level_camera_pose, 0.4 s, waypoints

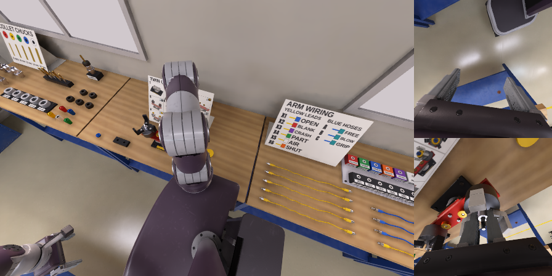R -146 722 410, -27 94 -22, 63 0 -77, 19. L -496 686 -87, 0 100 0, 60 0 -80, 89. Base. Head -69 61. Camera 868, 0 87 49, 100 0 0
R463681353473594478563500423019 L376672228500600500560500420089 B500500500 E500500

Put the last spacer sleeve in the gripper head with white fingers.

R463681353473594478563500423034 L376671228500600500561500420089
